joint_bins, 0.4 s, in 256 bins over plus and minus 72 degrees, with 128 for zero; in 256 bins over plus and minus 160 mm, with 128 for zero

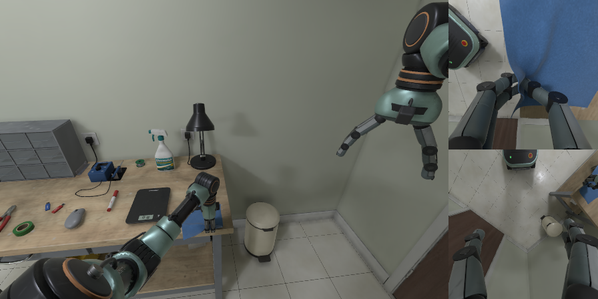R joints 114 -23 2 10 -114 -65, 604 11 1279, 0 0 -100, 0 100 0, 126, tips 0 -75 146, 12 74 147, -12 74 147. L joints 21 30 80 29 -101 -140, 511 442 817, 0 0 -100, 71 71 0, 0, tips 0 4 145, 12 -7 147, -12 -8 146. Torso joints 714. Camera 125 58 1501, 68 54 -50, 62 -78 0

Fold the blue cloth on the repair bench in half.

126 128 131 127 127 128 255 128 128 128 128 128 128 128 128 128 137 128 114 132 124 122 0 128 128 128 128 128 128 128 128 128 128
